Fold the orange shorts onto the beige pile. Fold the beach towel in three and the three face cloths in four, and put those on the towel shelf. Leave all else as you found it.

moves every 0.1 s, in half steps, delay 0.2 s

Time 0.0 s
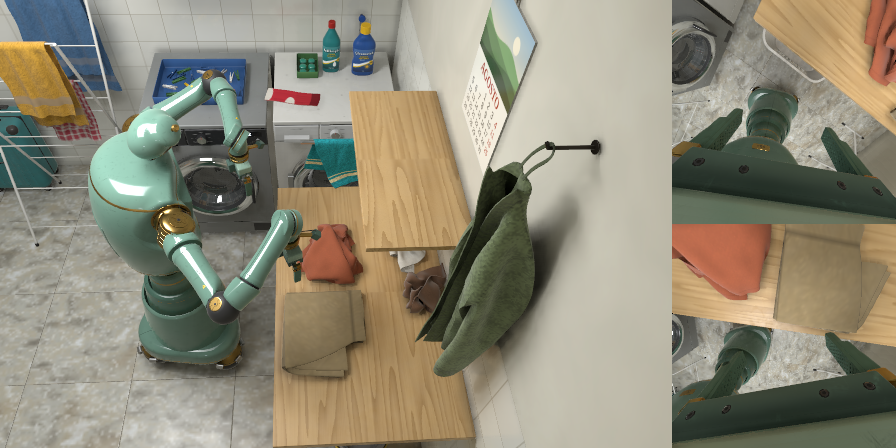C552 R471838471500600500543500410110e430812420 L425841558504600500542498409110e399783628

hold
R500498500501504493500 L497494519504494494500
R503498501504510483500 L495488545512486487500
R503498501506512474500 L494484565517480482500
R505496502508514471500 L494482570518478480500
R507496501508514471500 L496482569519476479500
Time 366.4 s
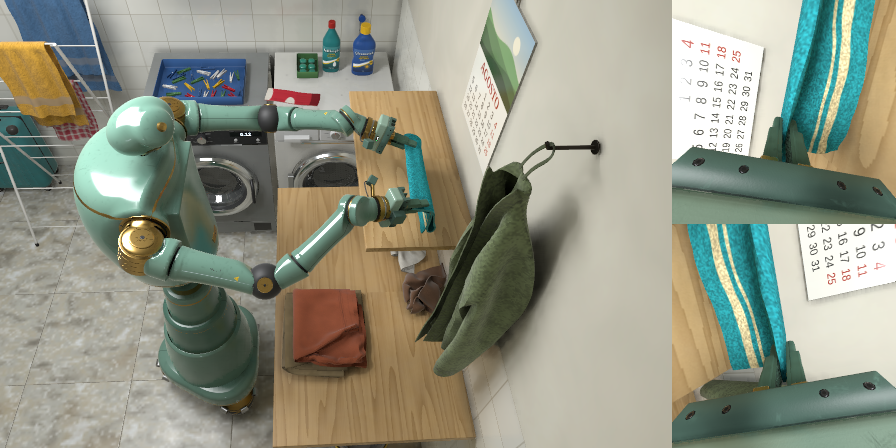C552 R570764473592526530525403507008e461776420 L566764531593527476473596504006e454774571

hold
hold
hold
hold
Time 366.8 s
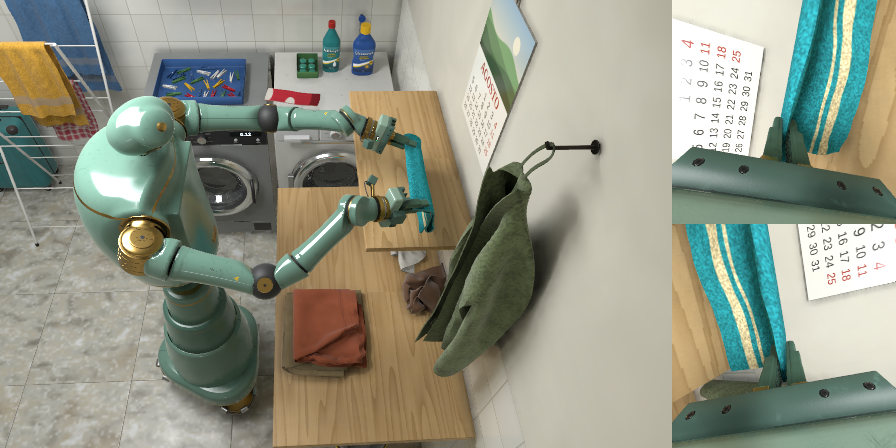C552 R570764473592526530525403507008e461776420 L566764531593527476473596504006e454774571

hold
hold
hold
hold
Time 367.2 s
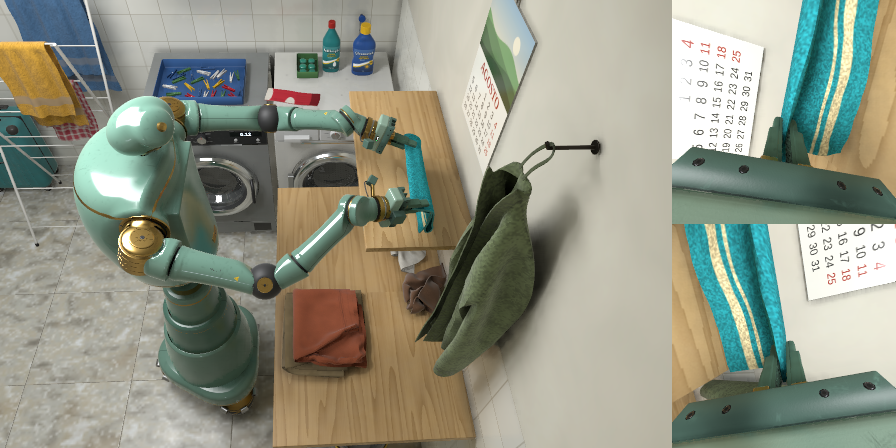C552 R570764473592526530525403507008e461776420 L566764531593527476473596504006e454774571

hold
hold
hold
hold
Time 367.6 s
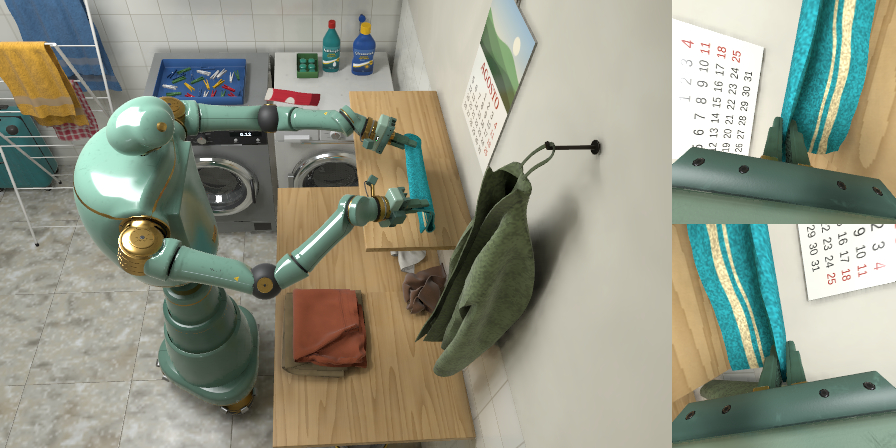C552 R570764473592526530525403507008e461776420 L566764531593527476473596504006e454774571

hold
hold
hold
hold
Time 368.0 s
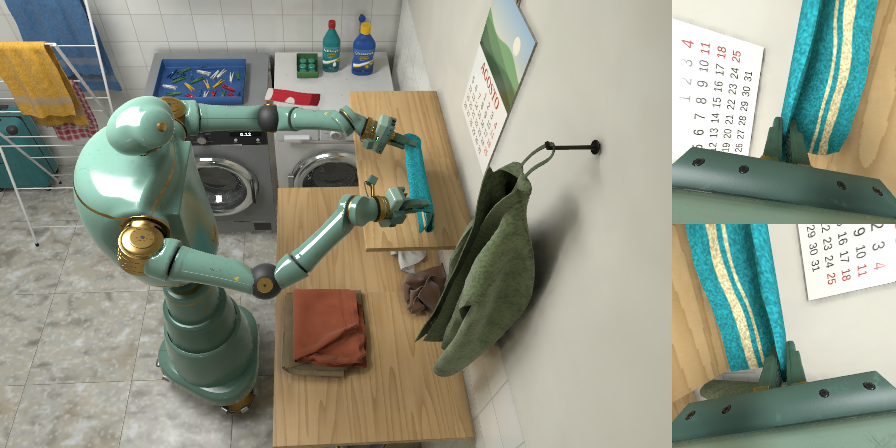C552 R570764473592526530525403507008e461776420 L566764531593527476473596504006e454774571

hold
hold
hold
hold
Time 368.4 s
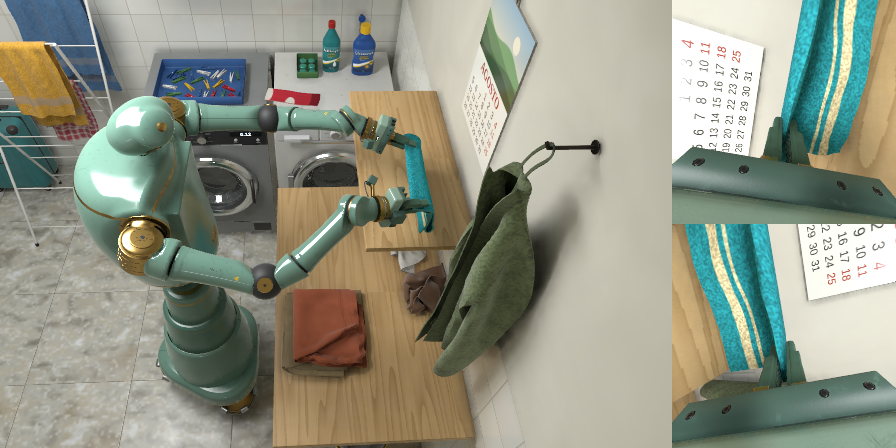C552 R570764473592526530525403507008e461776420 L566764531593527476473596504006e454774571

hold
hold
R515504500 L514506503
R530512500 L529512503
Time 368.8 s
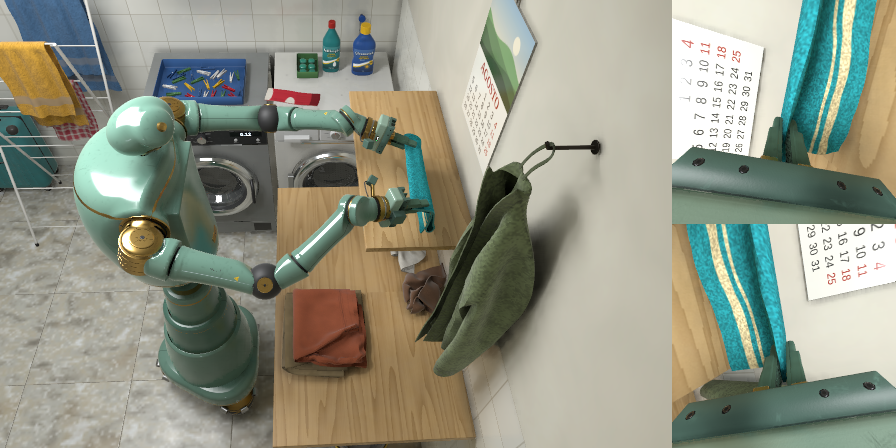C552 R570764473592526530525403507008e461776420 L566764531593527476473596504006e454774571

R539516501 L538516504
R535516501 L534516503
R506518500501502502500 L505520502501500502500
R476522499502500504500 L477524501500500504500
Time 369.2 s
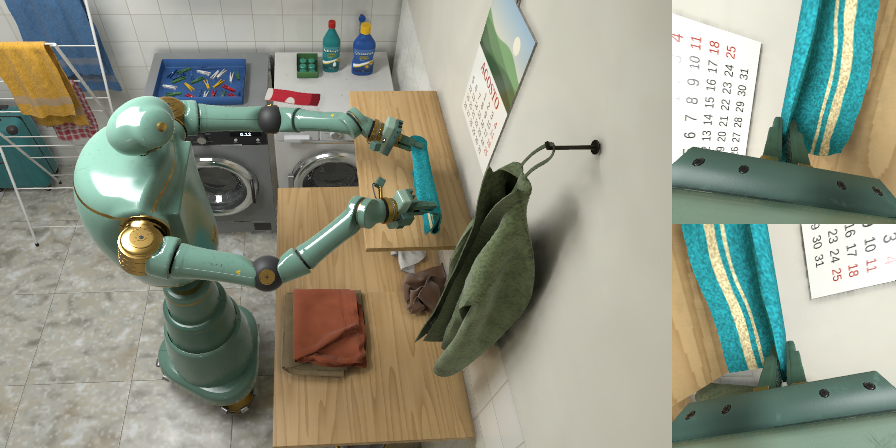C552 R576767474592526530525403507008e462773424 L573767532593527476473596504006e455771567

R462526498500500504500 L461526501500498504500
R462528498500500504500 L460528497500498504500
R462532498499500509500 L461532499499500509500
R459536500500500511500 L459534500500500511500
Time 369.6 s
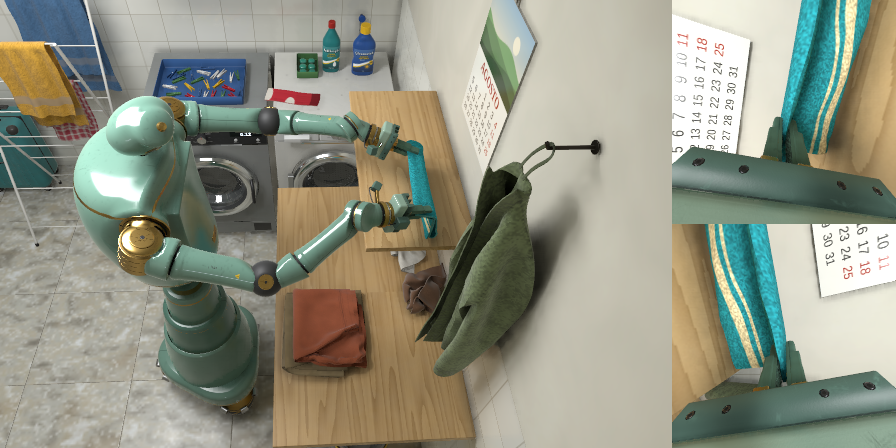C552 R572772474591528530527404507008e461777423 L568772532593529476471596504006e454775569

R454536499498500512500 L457534500501500513500
R455536497498500512500 L456536499499500513500
R457534496500500511500 L458534498498500512500
R462536496501500508500 L461534499
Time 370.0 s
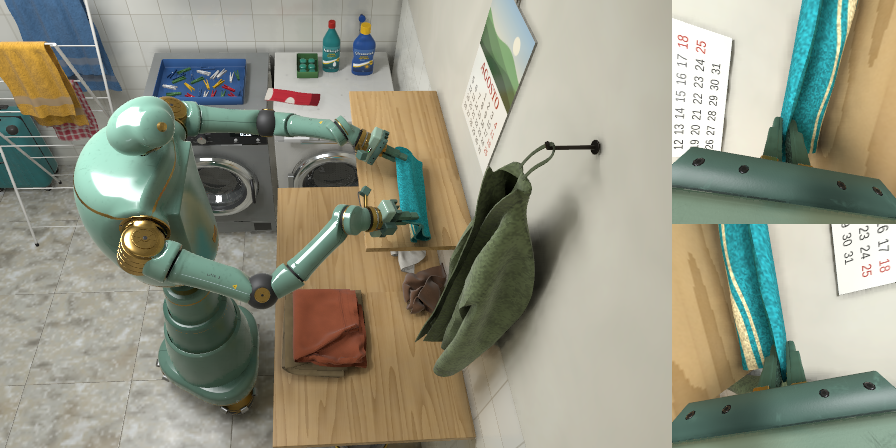C552 R563779473589534530534406507008e459784417 L560779532590536476464593503006e450781575

R462534498500500506500 L462534498500500506500
R462532498498500505500 L461532499500500506500
R470524500499500503500 L467524498
R478518498500500500500 L474516500500500500500
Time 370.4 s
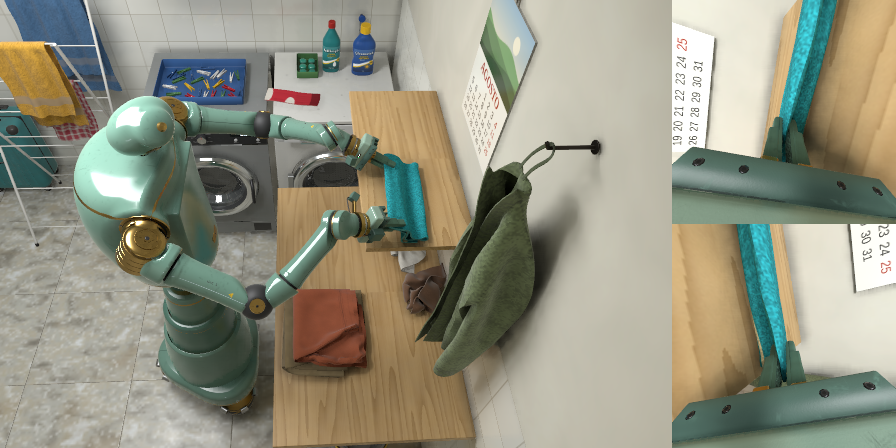C552 R555787473587539530538408507008e455790413 L551786531588540476459591503006e447787579

R484512498501500497500 L480512499499500498500
R485512500 L480514498501500497500
R485512500499500498500 L478514500501500497500
R485512500499500498500 L480514499499500498500
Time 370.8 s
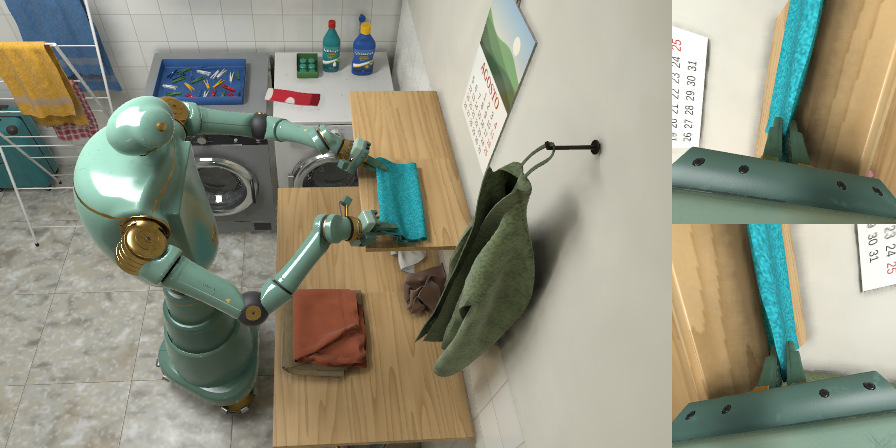C552 R551791472587538530538408507008e452794410 L546790531589539476460592503006e443791582

L487506501
L496502500500500500500
R499500498
hold
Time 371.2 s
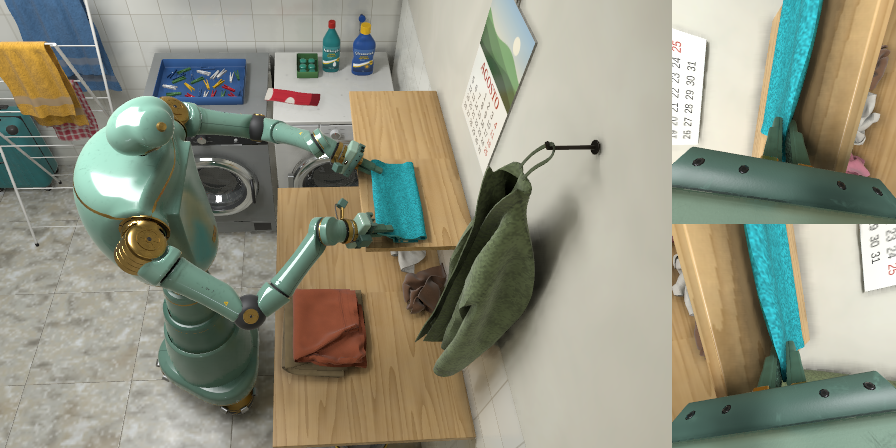C552 R549793472588537530537407507008e450797409 L543792531589538476462592503006e441795584

R497498499
hold
L497498499
L496498500
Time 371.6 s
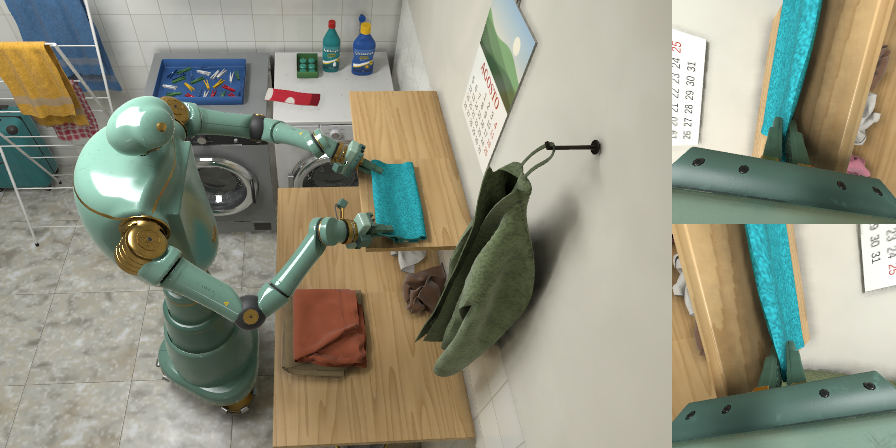C552 R549793472588537530537407507008e450797409 L543792530589538476462592503006e441795584

hold
hold
hold
R500500500500500500503 L500498500500500500504
R499498498
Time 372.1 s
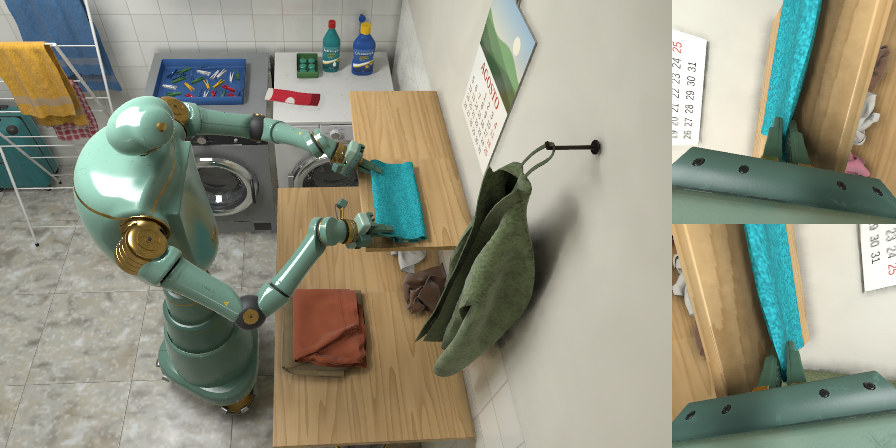C552 R549793472588537530537407507008e450797409 L543792530589538476462592503006e441795584

hold
hold
R498498501500502500511 L498498501500500500511
L498496501
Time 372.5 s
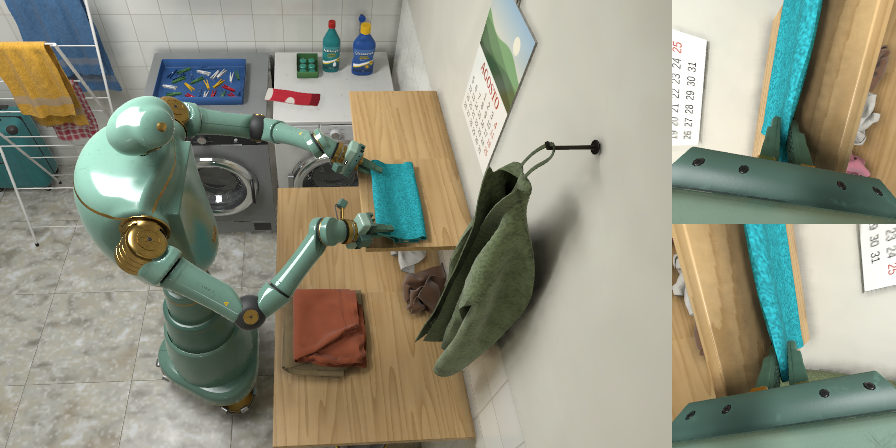C552 R549792472588537530537407507011e450797409 L543792530589538476462592503011e441795584

hold
hold
R499498492 L497500510
R499496477 L495500526
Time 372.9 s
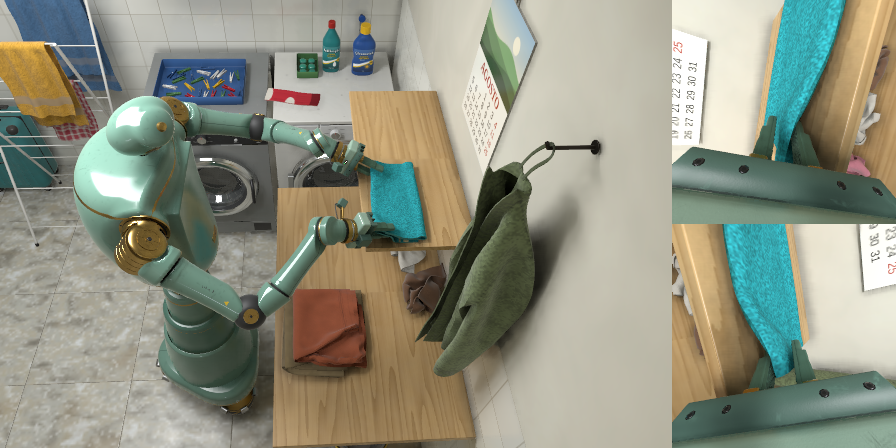C552 R549792472588537530537407507022e450797409 L543792530589538476462592503022e441794584

R499496466 L496498538
R498498464 L498498542
R498500464 L499500544
R498502464 L497500540
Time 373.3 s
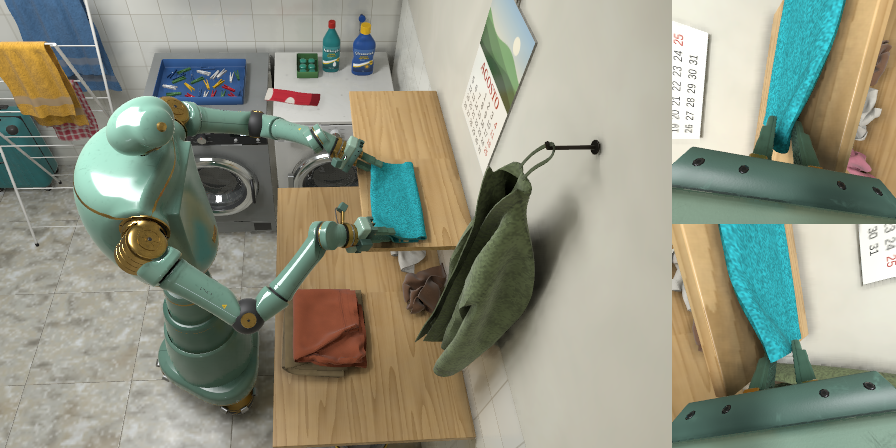C552 R549792467588537530537407507022e449796406 L542792536589538476462592503022e439794587

R498502464 L495500541
R500500463 L494498544
R480494472500500500505 L478494535501500502505
R446482483501500502500 L446486522
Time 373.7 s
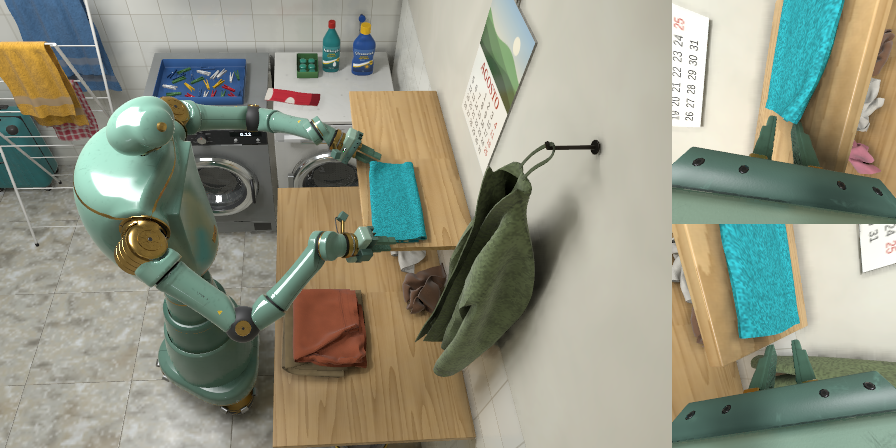C552 R549792458588537530537407507022e447795399 L542792546589538476462592503022e435792595

R420474494500500504505 L424478510500500504504
R412472497500500504500 L415474505500500504500
R414474496500500504505 L417474504500500504505
R416476496500500504500 L420474505500500506500
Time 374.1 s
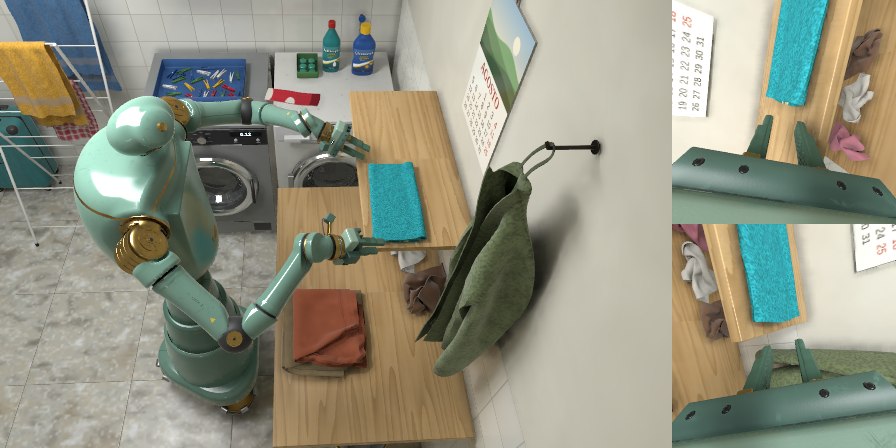C552 R534788456587539530539408507031e441796391 L528788549588540476459591503031e428791603

R434482497500498504500 L438480502
R464490497 L468488500
R491498499499500503500
hold
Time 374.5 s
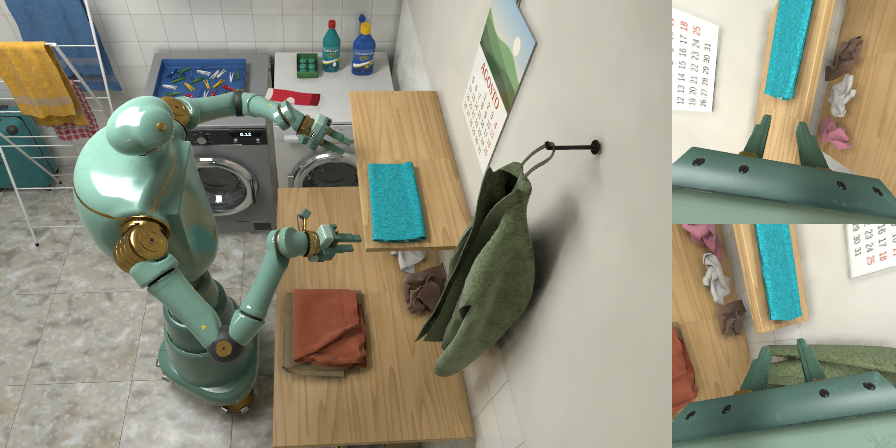C552 R521784455586541530541409507036e438795386 L515784550587542476457590503036e423789609

R501500502
hold
hold
hold
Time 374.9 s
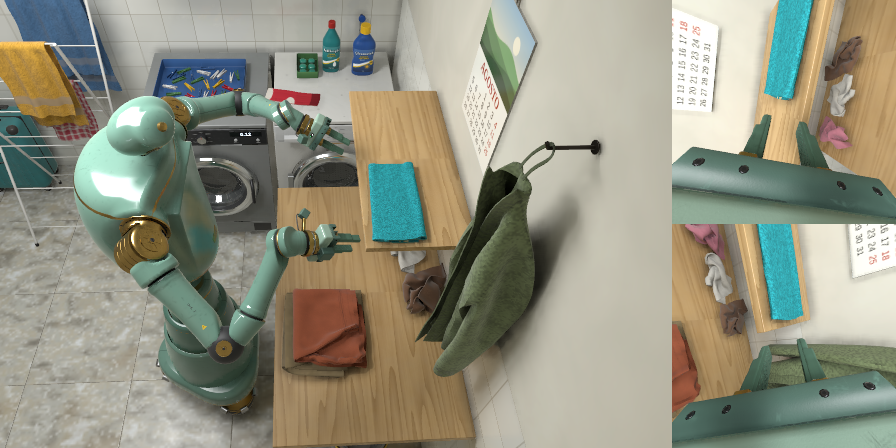C552 R521785455586542530542409508036e438795385 L516784550587543476457590503036e423789609

R498496501
R496496502
L497498499
L497498499
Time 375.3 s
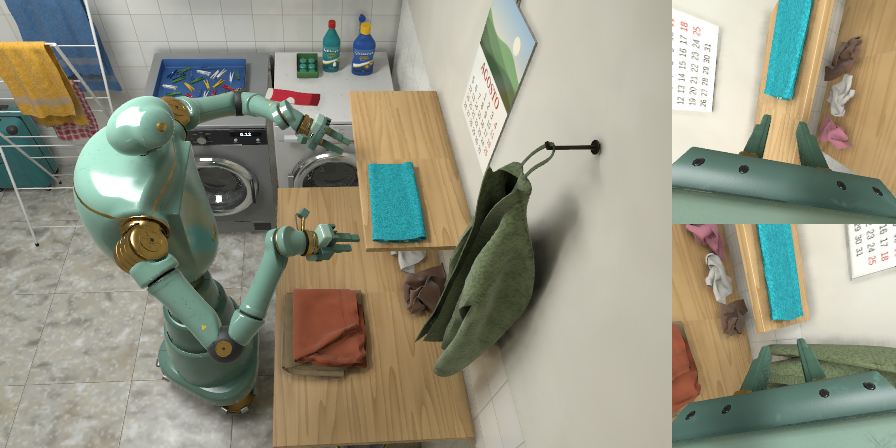C552 R521784455586542530541409508036e438795385 L515784550587543476457590503036e423789609

R499500498
hold
B500506500
B501516500
B501528500
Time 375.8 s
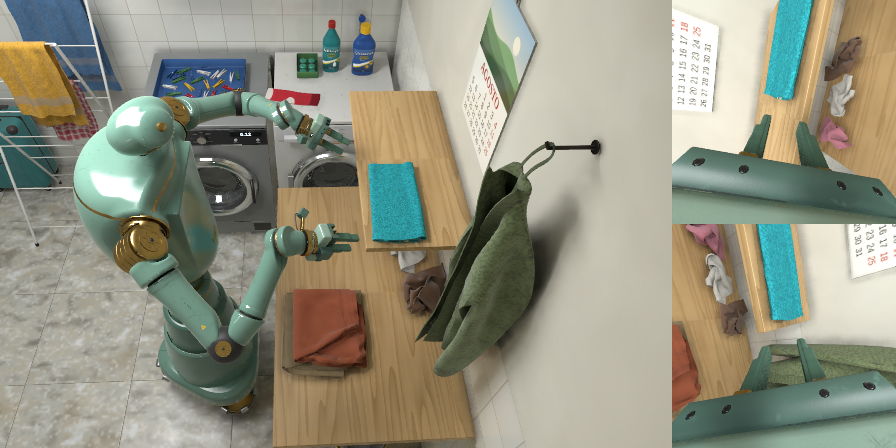C552 R521784455586542530541409508036e438795385 L515784550587543476457590503036e423789609

L498502512498500501500 B501537500
L499500509 B501544500
B501546500
B500544500
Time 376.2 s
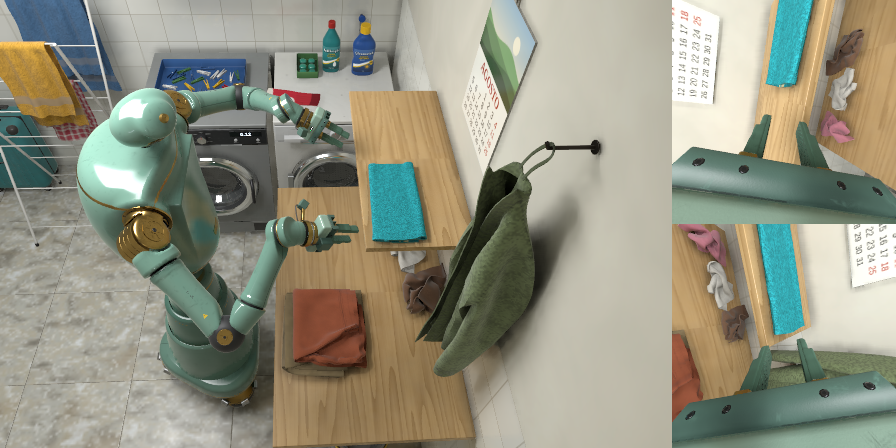C552 R521784465586542530541409507036e438795396 L515784560587543476457590503036e423789620

B500538500
B501529500
B501517500
hold
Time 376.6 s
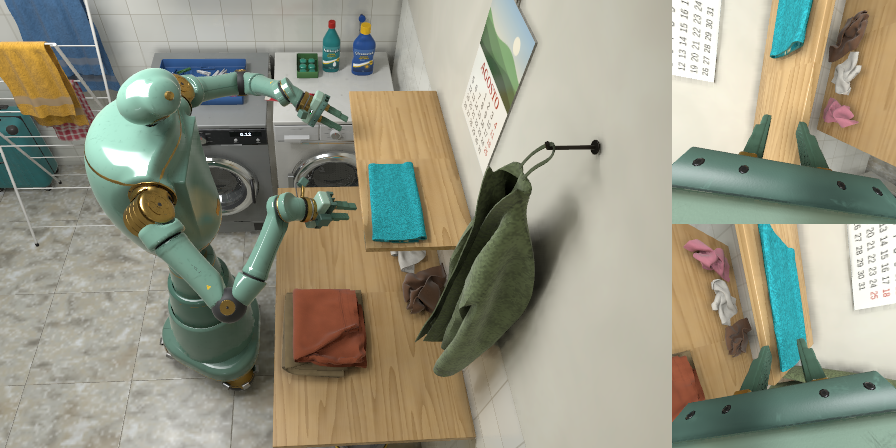C552 R520784484586542530541409508036e437795414 L514784579587543476457590503036e422789638

hold
hold
hold
hold
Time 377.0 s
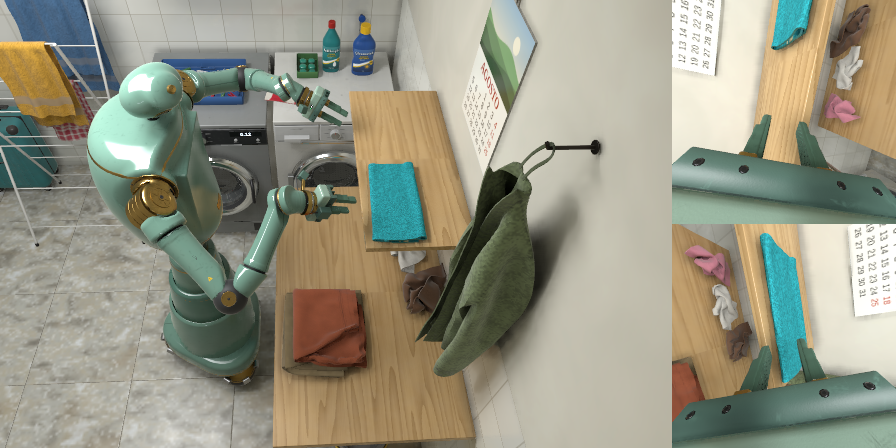C552 R520784488586542530542409508036e437795419 L514784583587543476457590503036e422789642

hold
hold
hold
hold
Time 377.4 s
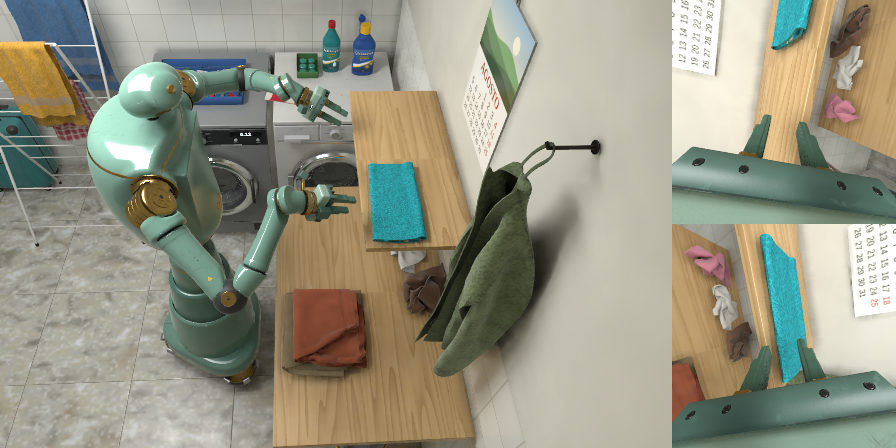C552 R520784489586542530541409508036e437795419 L514784583587543476457590503036e422789642

hold
hold
R500502500 L500502500
R499510498e501506497 L499510498e501508502
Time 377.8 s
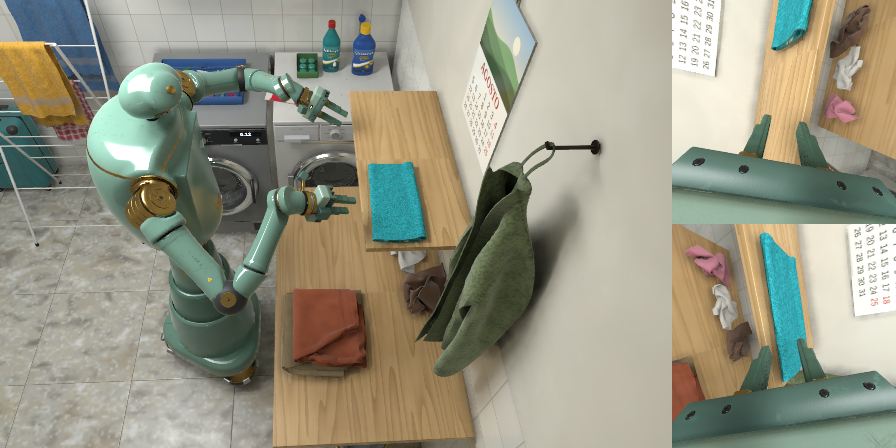C552 R520784488586542530541409508036e437795419 L514784583587543476457590503036e422789642

R498520501e502514495 L498520501e502516504
R498526501e502522495 L500526500e502524504
R500532500e503528497 L500532500e503532503
R500540500e503536497 L500540500e503538503
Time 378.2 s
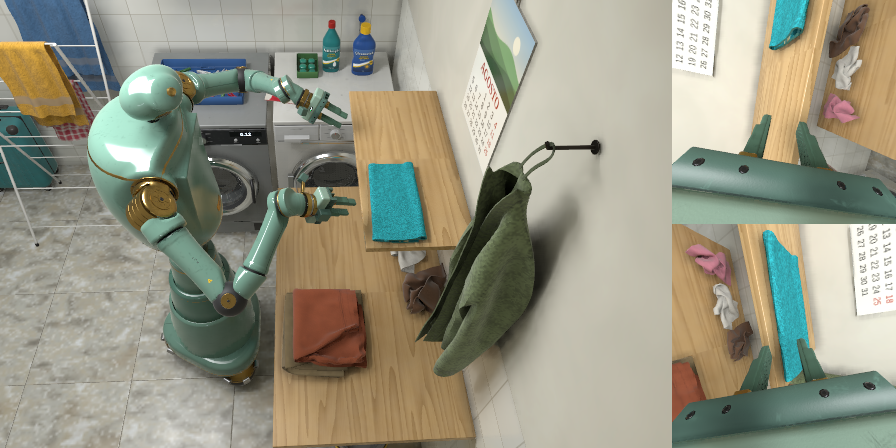C552 R520787488586542530542409507036e437796418 L514786583587543476457590503036e422790642

R500548500e502542495 L500548500e502544504
R500554500e500544496 L500554500e500546504
R500550500e500544496 L498550501e502546504
R500546500e503544497 L498546501e503544503
